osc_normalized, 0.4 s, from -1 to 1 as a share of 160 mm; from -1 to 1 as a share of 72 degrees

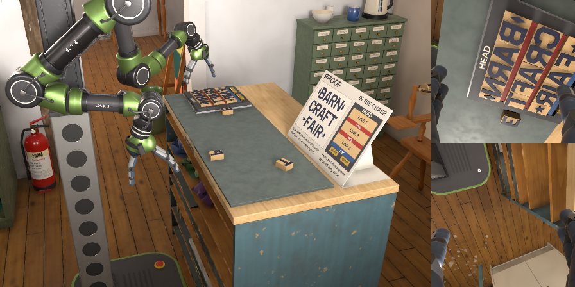R 108 -225 96, 27 -3 -96, 96 -11 27, 126, tips 0 -75 146, 12 74 147, -12 74 147. L 452 485 140, 0 0 -100, 96 27 0, 126, tips 0 75 146, 12 -74 147, -12 -74 146. Base. Camera -67 -1508 876, 25 85 -47, 96 -29 -1

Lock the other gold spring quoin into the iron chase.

done
